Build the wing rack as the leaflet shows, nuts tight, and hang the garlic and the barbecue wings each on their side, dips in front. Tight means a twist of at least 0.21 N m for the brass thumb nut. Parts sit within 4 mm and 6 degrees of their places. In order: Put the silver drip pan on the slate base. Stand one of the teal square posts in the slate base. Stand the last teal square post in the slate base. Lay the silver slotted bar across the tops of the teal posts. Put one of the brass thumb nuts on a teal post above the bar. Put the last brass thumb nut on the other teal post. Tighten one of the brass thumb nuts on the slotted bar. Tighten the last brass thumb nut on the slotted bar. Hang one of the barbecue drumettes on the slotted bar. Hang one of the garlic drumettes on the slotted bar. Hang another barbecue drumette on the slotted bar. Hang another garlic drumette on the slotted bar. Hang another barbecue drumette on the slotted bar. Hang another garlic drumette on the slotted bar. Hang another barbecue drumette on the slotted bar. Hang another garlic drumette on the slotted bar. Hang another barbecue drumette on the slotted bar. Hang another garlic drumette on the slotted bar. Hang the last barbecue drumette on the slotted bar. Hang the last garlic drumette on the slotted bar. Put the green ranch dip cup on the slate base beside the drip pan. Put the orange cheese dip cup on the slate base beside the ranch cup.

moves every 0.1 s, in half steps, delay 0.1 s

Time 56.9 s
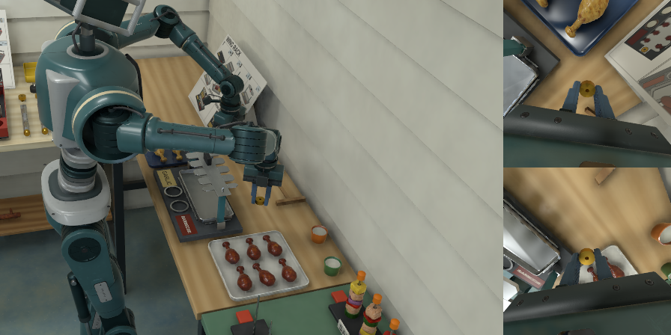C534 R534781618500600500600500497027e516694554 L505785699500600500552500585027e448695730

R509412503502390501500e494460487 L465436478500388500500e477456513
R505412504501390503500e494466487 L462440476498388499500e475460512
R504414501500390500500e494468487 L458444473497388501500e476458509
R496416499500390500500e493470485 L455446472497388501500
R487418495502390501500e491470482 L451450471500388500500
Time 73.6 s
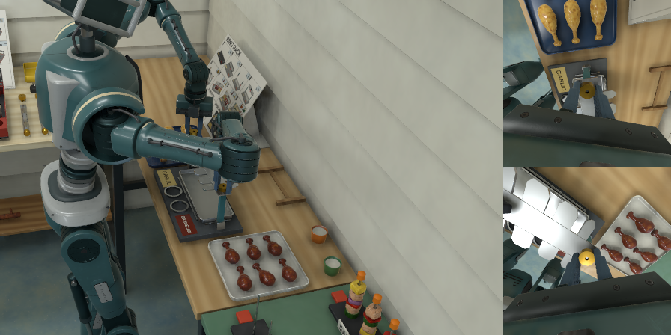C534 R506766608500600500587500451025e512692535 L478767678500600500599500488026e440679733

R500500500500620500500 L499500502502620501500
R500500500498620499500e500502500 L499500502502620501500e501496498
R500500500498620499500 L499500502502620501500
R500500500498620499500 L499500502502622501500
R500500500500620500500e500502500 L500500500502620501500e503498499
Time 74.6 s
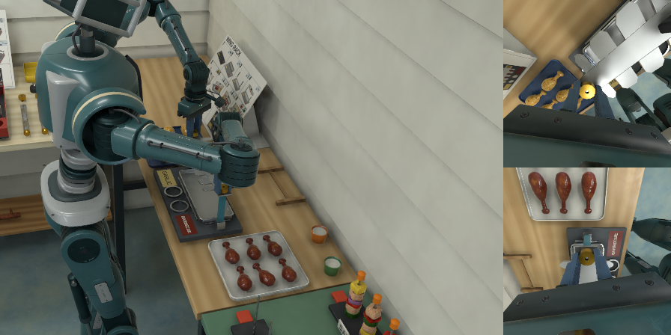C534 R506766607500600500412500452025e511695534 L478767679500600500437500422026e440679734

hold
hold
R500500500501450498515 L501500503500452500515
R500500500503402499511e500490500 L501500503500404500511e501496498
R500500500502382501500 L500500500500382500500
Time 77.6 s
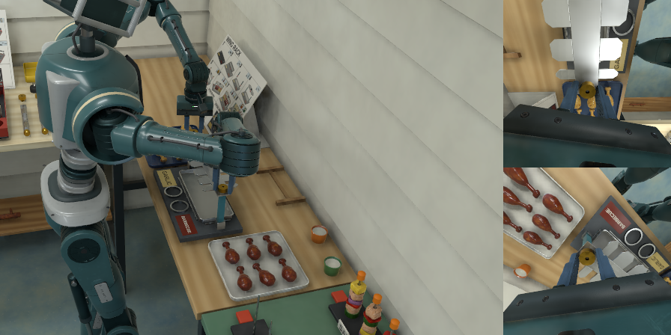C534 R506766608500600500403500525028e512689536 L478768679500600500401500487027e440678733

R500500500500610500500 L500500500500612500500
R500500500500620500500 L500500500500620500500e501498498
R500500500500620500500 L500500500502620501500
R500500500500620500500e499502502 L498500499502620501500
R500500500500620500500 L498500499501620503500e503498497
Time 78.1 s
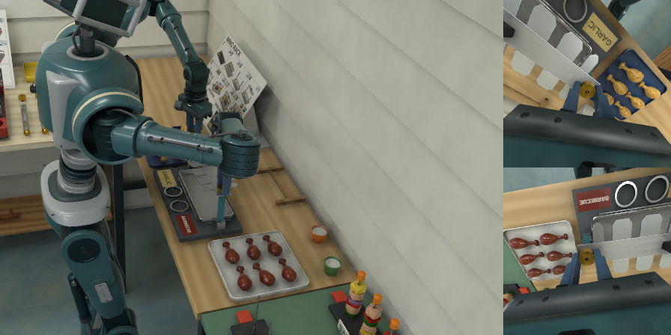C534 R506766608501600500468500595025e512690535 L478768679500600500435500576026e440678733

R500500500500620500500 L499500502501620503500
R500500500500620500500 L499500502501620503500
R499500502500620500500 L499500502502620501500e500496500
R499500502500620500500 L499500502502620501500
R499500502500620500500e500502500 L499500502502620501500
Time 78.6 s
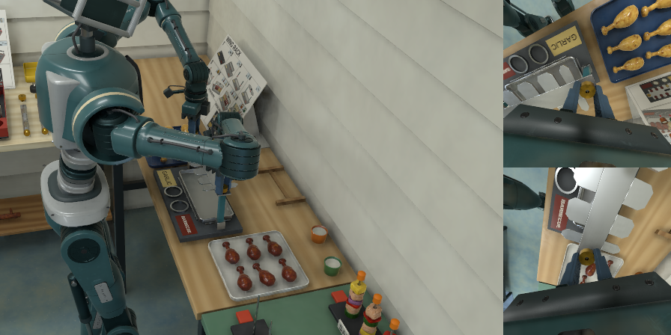C534 R506766607500600500569500572025e512691535 L478768678500600499537500593026e440679733

R501500503501620498500 L499500502502620501500
R501500503501620498500 L499500502502620501500e503498497
R502500501501622498500 L499500502502620501500
R500500500500622500500e499500496 L499500502502622501500
R500500500500620500500 L500500500502622501500
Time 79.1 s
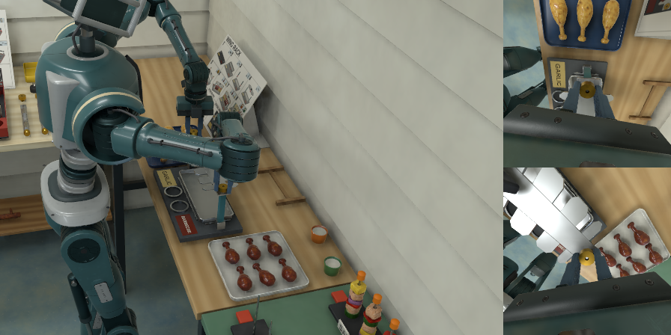C534 R506766608500600500596500471025e512692535 L478768679500600500600500509026e440679733

R500500500498620499500 L500500500502620501500e503496497
R500500500500620500500 L500500500502620501500
R500500500500620500500 L499500502502620501500
R500500500500620500500e500500500 L499500502500620500500e497498501
R499500502498620499500 L499500502500620500500
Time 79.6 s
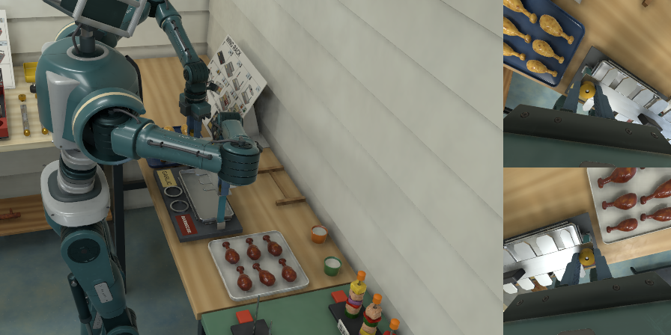C534 R506766607500600500529500404025e512694534 L478768678500600500562500422026e440679733

R499500502498620499500 L499500502502620501500
R502500501500620500500 L500500500502620501500e503498497
R502500501501620498500 L500500500502620501500
R500500500501612498500 L500500500502612501500
R500500500501572498500e499496502 L501500503502572501500
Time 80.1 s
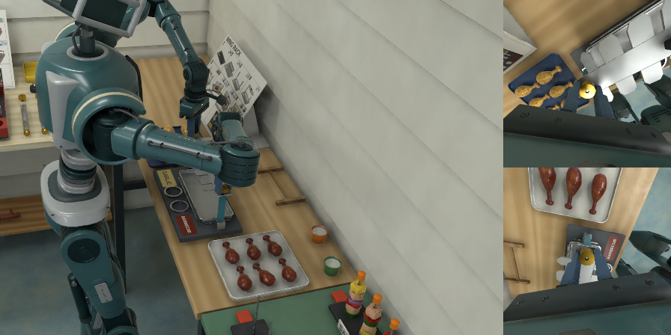C534 R506766608501600500421500438025e512695534 L478768678500600500450500413026e440679734

R502500501500528500500 L501500503502528501500
hold
hold
R500500500501454498515 L500498500502454501515e503492497
R500500500503410499511 L500498500500408500511
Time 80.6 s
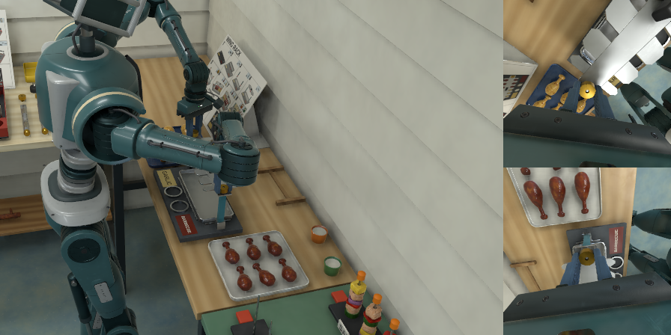C534 R506766608500600500411500454026e512694535 L478768679500600500435500424026e440679734

R500500500502390501500 L500500500501388498500
R500500500500390500500 L500502500501388498500e501498498
R500500500500388500500 L500500500500386500500
R498500499500388500500e501492504 L500500500500386500500
R500500500500390500500 L500500500500386500500
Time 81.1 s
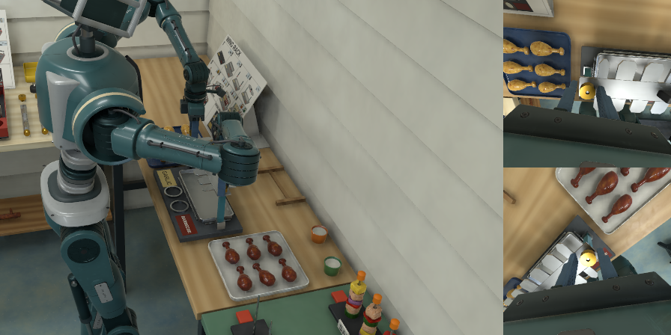C534 R506766608501600500490500400036e512694534 L478768679500600500530500405037e440679733

R500500500500390500500 L500500500500388500500e503496497
R500500500500390500500 L500500500500388500500
R500500500502388501500 L500500500501388498500
R500500500502388501500e500492500 L500500500501386498500e500500500
R500500500500390500500 L500500500498386499500
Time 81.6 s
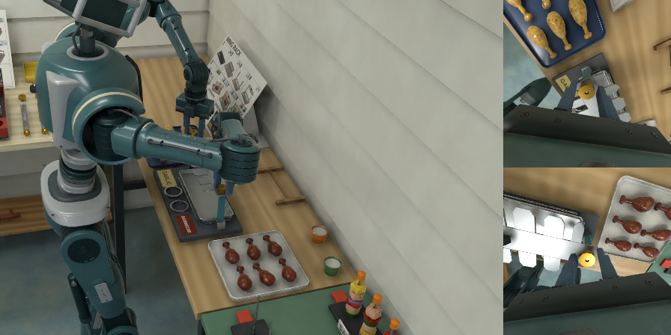C534 R506766608501600501579500439036e512693535 L478768679500600501597500476037e440679733

R500500500500390500500 L500500500498386499500e501496498
R500500500500388500500 L500500500500386500500
R500500500500388500500 L500500500500388500500
R500500500500388500500 L500500500500388500500e500500500
R500500500500390500500 L500500500500388500500
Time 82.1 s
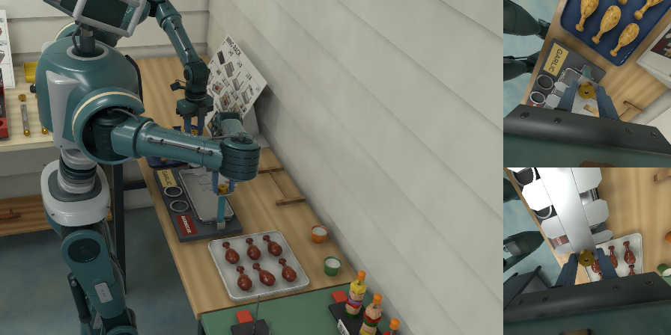C534 R506766608501600500594499535036e512692535 L478768679500600500570500571037e440679733

R500500500499390502500e501490504 L500500500501386498500
R500500500499390502500 L500500500501386498500e501496498
R502498501502388501500 L500500500498386499500
R500500500502388501500 L500498500498388499500
R500500500500390500500 L500500500500388500500e500498500
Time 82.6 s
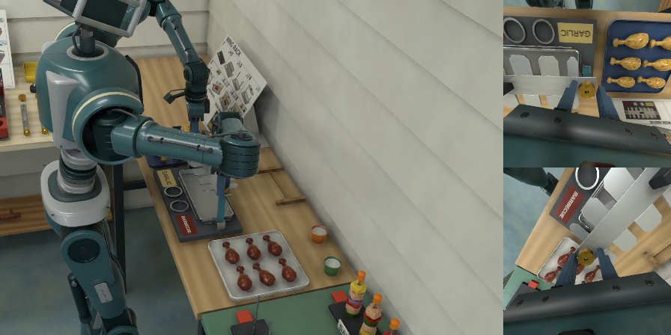C534 R506766608501600501520499598036e512690535 L478768679500600500474500597037e440678733

R500500500500390500500 L500500500500386500500
R500500500500404500485e501492504 L500500500501402498485
R500500500500480500500 L500500500501482498500
R500500500500566500500 L500500500500568500500
R500500500500610500500 L500500500499610502500e501502498
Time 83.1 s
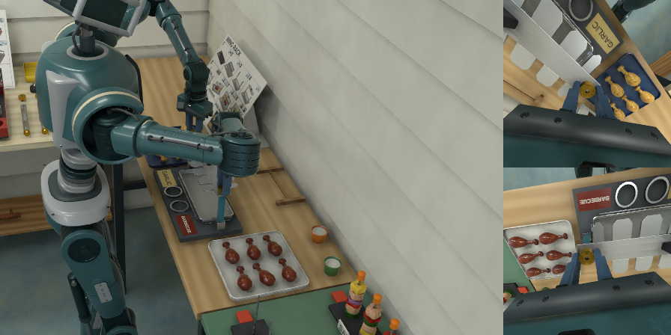C534 R506766608501600500457500590026e512689536 L478768679500600501421500561027e440678733

R500500500500618500500 L500500500499620502500
R500500500500618500500e500500500 L498500499502622501500e501496498
R499500502500618500500 L497500501502620501500
R499500502500618500500 L499500502501620503500e503496497
R499500502500618500500 L499500502501620503500
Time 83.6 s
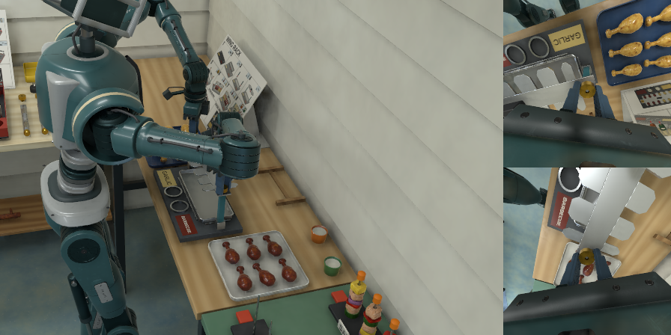C534 R506766607501600500564500577025e512690535 L478768678500600500525500597026e440679733

R499500502500618500500 L499500502502620501500
R499500502501618498500e499502497 L499500502502620501500e503498499
R499500502501618498500 L499500502502622501500
R501500503500618500500 L499500502502622501500
R501500503500618500500 L499500502502620501500e500496500
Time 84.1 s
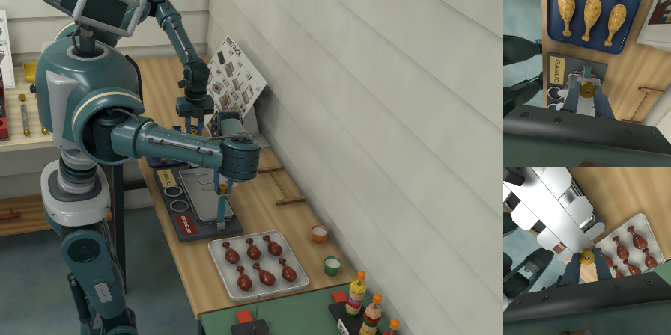C534 R506766607501600500598499480025e512692535 L478768678500600500598500522026e440679733

R501500503501620498500e499504502 L499500502502620501500
R501500503501620498500 L499500502501620498500
R503500503500620500500 L499500504500622500500e497498501
R504500501500618500500 L499500504502622501500
R504500501499620497500e501500498 L499500502502622501500
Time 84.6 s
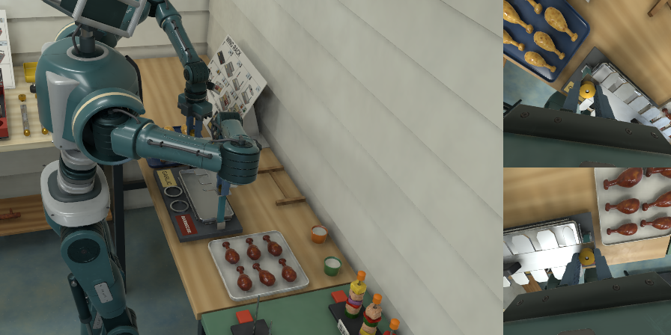C534 R505766608500600500529500404026e512693535 L478768678500600500564500424026e440679733

R502500501498620499500 L499500502500622500500
R500500500500612500500 L499500502500614500500e497498501
R499500502500572500500 L499500502502574501500
R500500500500528500500 L499500502502530501494
R500500500500506500500 L499500502
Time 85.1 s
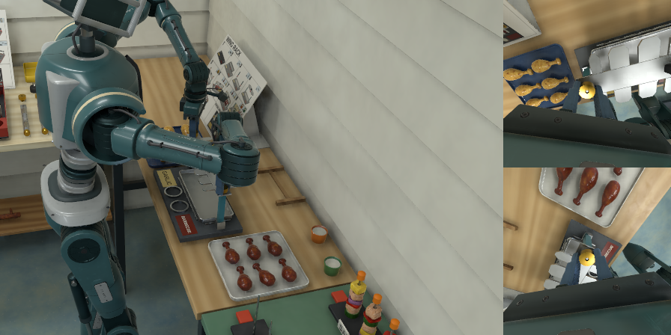C534 R506766608501600500448500415026e512695534 L478768678500600500483500401026e440679733

hold
hold
hold
R500500500500540500500 L499500502502538501500
R500500500500572500500e499500502 L499500502502570501500
R500500500500558500500 L499500502500556500500
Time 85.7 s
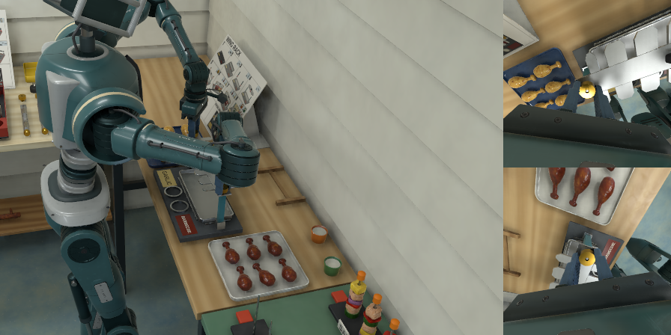C534 R506766607501600500433501426027e512695534 L478768679500600500466500406027e440679733

R501500503500524500500 L502500501500524500500
R500500500500506500493
R500500500500502500504
L500500500
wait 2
R500500500500500500514 L500500500502500501515
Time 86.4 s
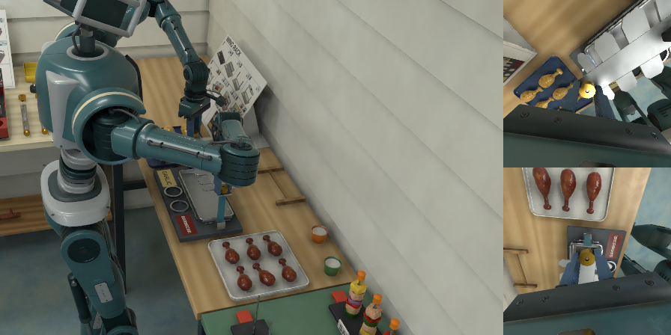C534 R506766608501600500421501438027e512695534 L478768679500600500451500413027e440679734

R500500500500500500511 L500500500502500501511
hold
hold
hold
hold
R502488494500502500496 L499484502500498500496
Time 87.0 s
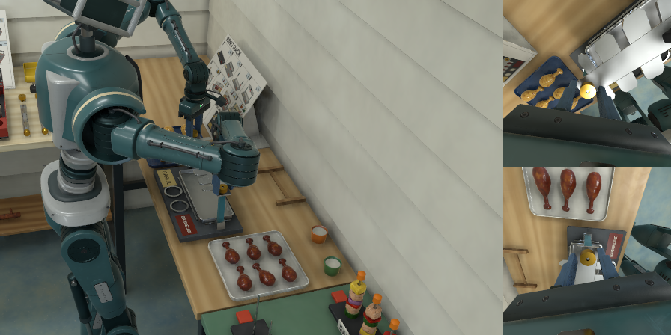C534 R506766608501600500421501438038e512695534 L478768679500600501451500413038e440679733

R506466481502506501500 L496454505500490500500
R510484463506512502500 L485438518501464498500e458466513
R513538443511522506500 L471448536501428498500e440474522
R514586435515530507500 L465478547502404501500e437496529
R515608444515532507500 L464516549502396501500e445530532
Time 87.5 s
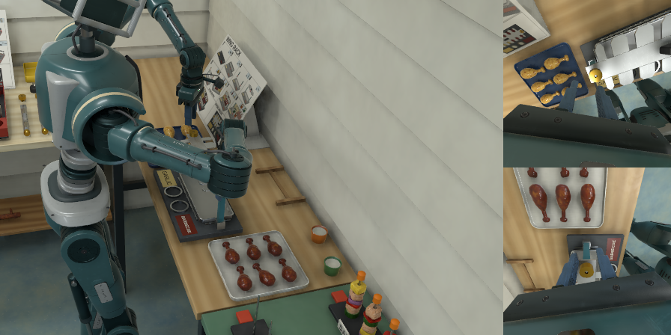C534 R508768598498600506414501449034e507695524 L474757684500600501485501401034e432674736

R512608458512530508500 L471548541503394499500e464546526
R509596467510526508500 L480568529503392499500e483558519
R506568477507518504500 L487576519503392497500e498556512
R502532488 L490578516503394497500e507548504
R501506498502502501500 L491578514503394497500
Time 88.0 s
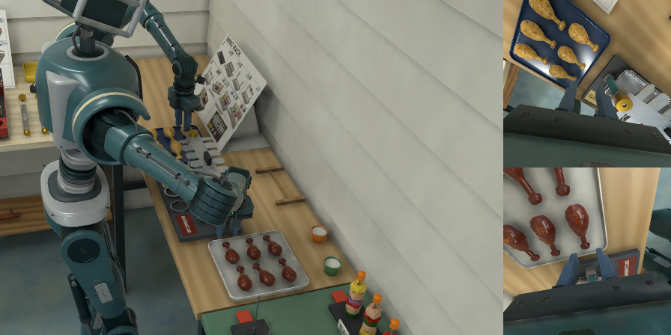C534 R511791589494599516405500468034e499705514 L468769692499600503566503425034e423685742

L492578512503394497500
L494576511504396495500
L495572509502400494500
L496554507501424496500
L497526503501462498500e505512498
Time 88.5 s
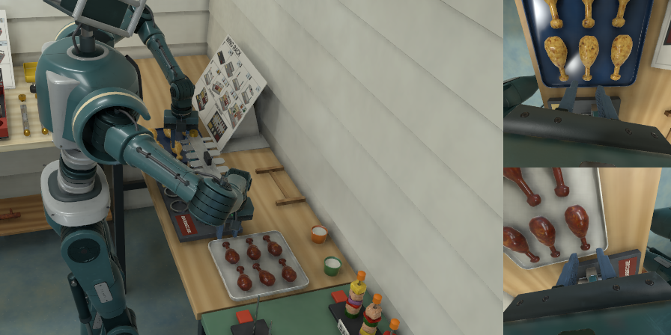C534 R511792589494598517405500469034e499706513 L466791695498600505598501518034e426698743

L500506500
hold
L500500500
hold
hold
R499520502
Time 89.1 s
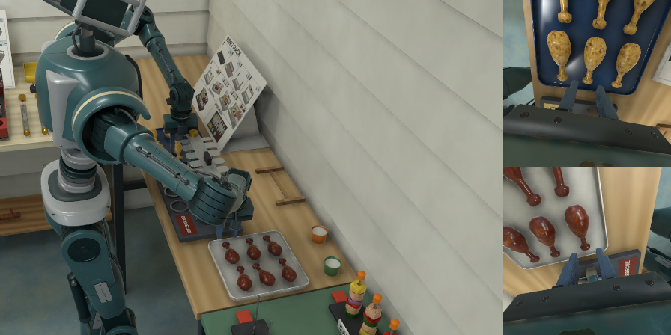C534 R511792589494598517405500469034e499705514 L466793695498600505596500526034e426699742

R500542506
R502552507
R502546507500498500483
R501530504
R499512502
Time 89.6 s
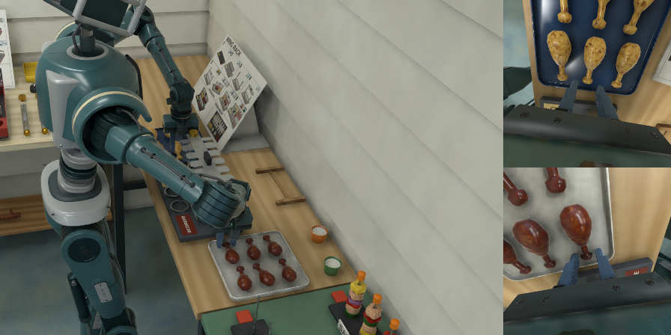C534 R511802591494598516405499468027e501710517 L466793695498600505596500526034e426699742

R500502500
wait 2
R500496500
R502468501
R508438503500494500500
R525436508500458500500e511466506
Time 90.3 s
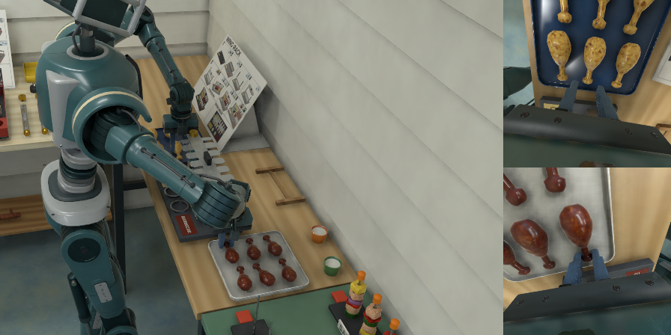C534 R511802591494598516405499468019e501710517 L466793695498600505596500526034e426699742

R540452514499420502500
R551464517501398504500
R553468518502390507500
R557470519502388505500
R557472517504388506500
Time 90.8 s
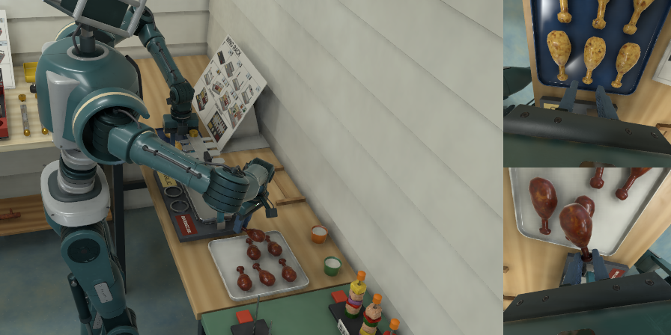C534 R521787594483598508447498415019e507704524 L466793695498600505596500526034e426700742

R557472519504388506500
R556472523504388506500e525488568
R550474532507388504500e525488576
R546476539507388504500e519492574
R538480549508388507500e515494579
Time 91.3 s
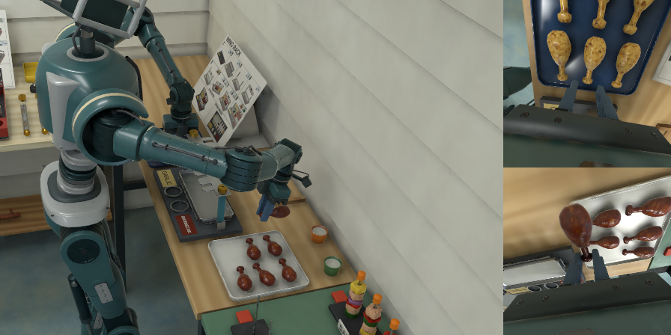C534 R536780600478597490544501410019e514702542 L466793695498600505596500526034e426700742

R527488556508388507500
R517492563510388508500
R505496565510388508500
R496500566511390506500
R490504566513390506500
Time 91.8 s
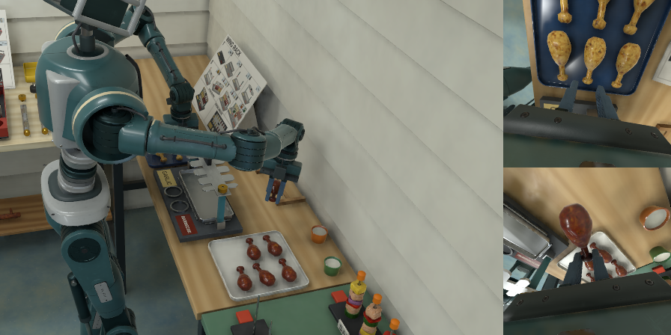C534 R542776615488597479599510491019e516702562 L466793695498600505596500526034e426699742

R484506566514390509500
R481506568514390509500
R481506568514390509500
R479506569514390509500
R477506568516390510500
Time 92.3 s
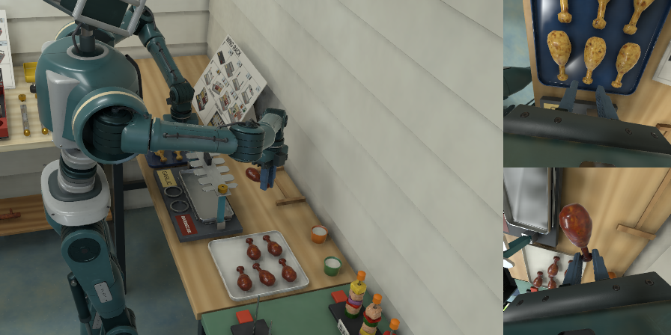C534 R538778633501599485559512580019e516703572 L466793695498600505596500526034e426699742

R473508567515392511500
R462506557514404509500
R445506543512422508500
R432502513509454505500
R430500489e506488475
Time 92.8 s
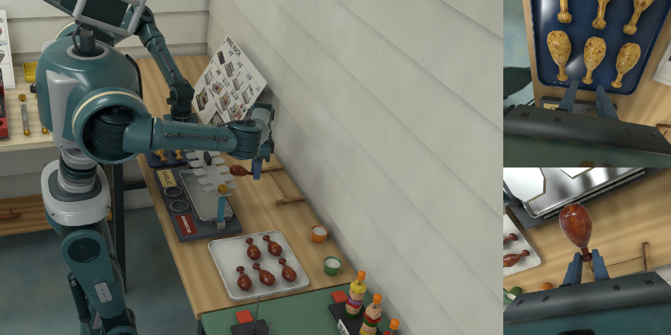C534 R528780648501600498473502596019e514706578 L466793695498600505596500526034e426699742

R457500483e505488479
R484500492
hold
R500500500
hold
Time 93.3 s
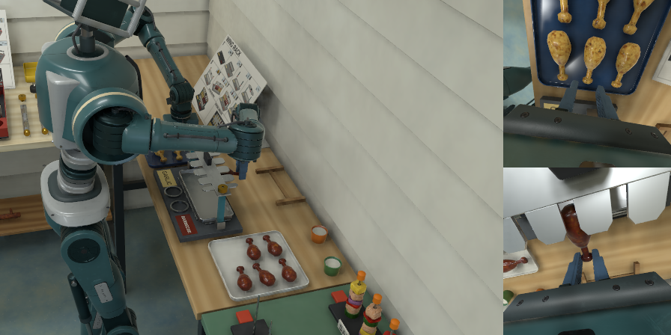C534 R519780647500600500466500594019e515704574 L466793695498600505596500526034e426700742

hold
R479486493 L500520500
R462470487 L499542502
R464454488 L499552502e504540495
R475446492499500497500 L499548502501498498483e499540496
R479446493503500492500 L499530502
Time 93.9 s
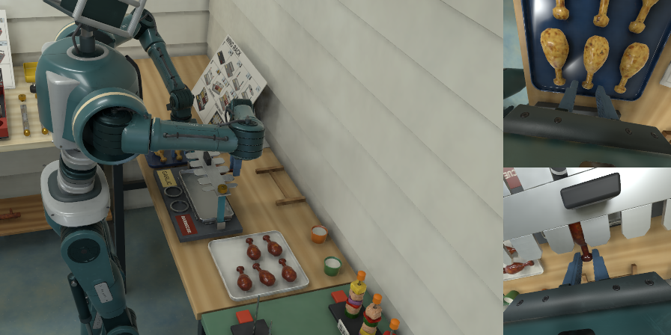C534 R513774645500600500466500594020e516701572 L466800695498600505596500526034e427704742

R475454492506500483500 L500512500500500500500
R471472486510500470500
R465488486514498460500
R461498485513498462500
R464500488510500470500 L500496500
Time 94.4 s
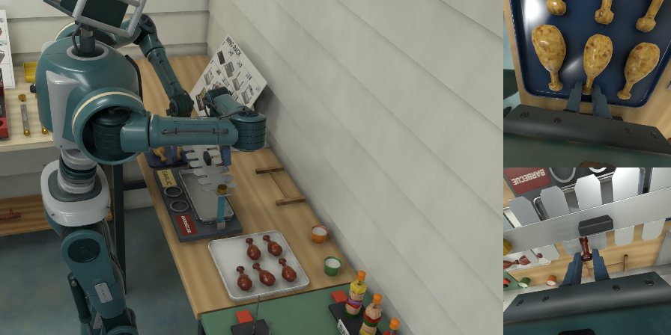C534 R506765642521597507466500594020e516693568 L466804696499600505596500527020e428707741

R477500492506500483500 L499468502
R490500499502500494500 L504440512
R504504501 L521444545
R511508504 L546464569
R511506504 L578466539
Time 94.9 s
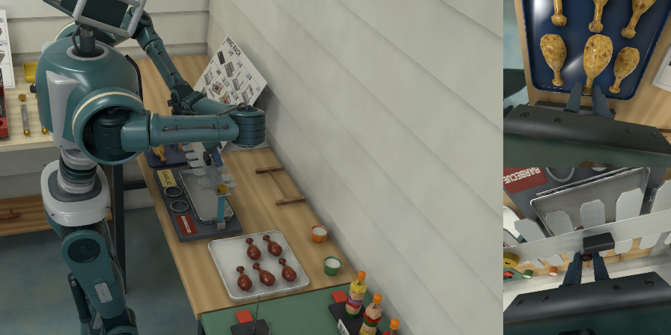C534 R501765640535593513466500594019e516692570 L468795700499600505596500527020e423702743

R506504502500500500514 L601456488e572482474
L614450452e596482459
L611454441500496500500e595486452
R499500502 L605464439501478498500e591494444
R497496501 L603474438501454498500e587498437
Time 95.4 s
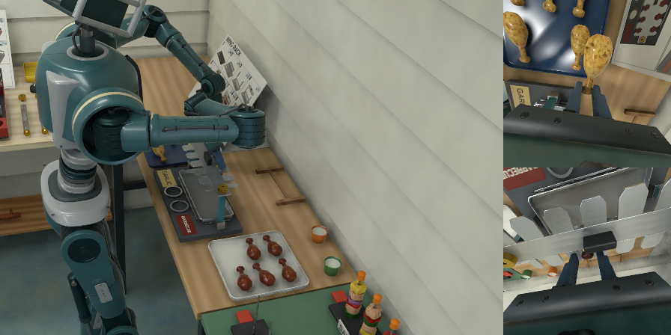C534 R503766641535593512466500594033e516692570 L493784697498600505596500528020e440698736

R494482498 L599482439499424497500e580506432
R492468491502504501500 L595488437499400496500e573514428
R509466467506524508500 L589498437499390496500e566518423
R532472443509546516500 L586500432499388496500e560514417
R554478417514566522500 L571496423498388495500e552514421
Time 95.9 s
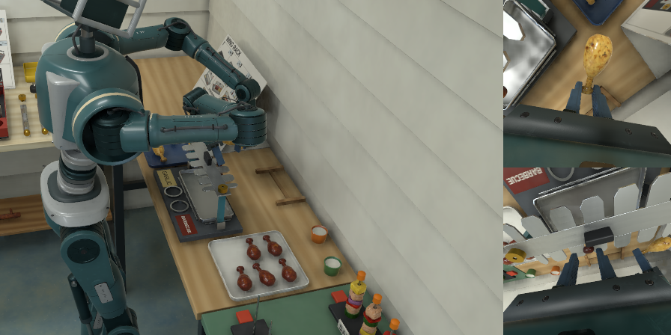C534 R502760638534593512472498596033e516690567 L519780681497600504554498584020e461700717

R561486402516578522500 L545492416498392493500e536504436
R562506399511584523500 L493488422498410495500
R558528404509584522500 L444484434498432495500
R549562417506586521500 L421490454499462497500
R540588431502586518500 L426496470
